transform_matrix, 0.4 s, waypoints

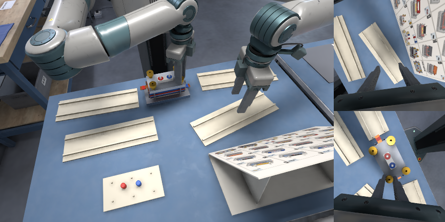R 370 123 114, 0 0 -100, -91 41 0, 26. L 498 312 129, 0 0 -100, 100 2 0, 68. Base. Camera 861 98 603, -57 -4 -82, 0 100 -5
right matrix: -0.408 -0.913 0.001 0.370 -0.913 0.408 0.000 0.123 0.000 0.000 -1.000 0.114; gripper: 0.026
left matrix: -0.017 1.000 -0.001 0.498 1.000 0.017 0.001 0.312 0.001 -0.001 -1.000 0.129; gripper: 0.068
base: 0.000 0.000 0.000

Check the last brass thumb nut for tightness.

right matrix: -0.983 -0.185 -0.001 0.369 -0.185 0.983 0.000 0.122 0.001 0.000 -1.000 0.113; gripper: 0.021
